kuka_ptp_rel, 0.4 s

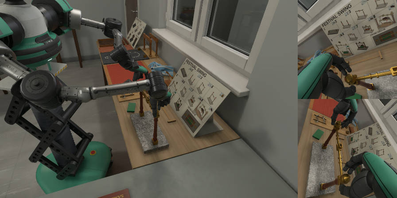R joints 67 21 -54 50 89 -78 -68, 591 -108 225, 0 0 -100, 7 100 0, 33, tips 14 23 124, 24 71 126, 7 71 125, -10 41 66, -22 40 59. L joints 75 27 -88 100 41 -104 116, 490 87 223, 0 -1 -100, -69 -72 0, 33, tips 15 -23 125, 23 -71 126, 6 -71 126, -10 -40 66, -22 -39 60. Torso joints 335. Base. Camera 643 -688 697, -12 81 -58, 99 15 1

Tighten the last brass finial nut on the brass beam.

R: PTP_REL {A1 0.04, A2 -0.03, A3 0.07, A4 -0.29, A5 0.00, A6 -0.07, A7 -0.25}
R: GRIP(32.5)
L: GRIP(33.5)
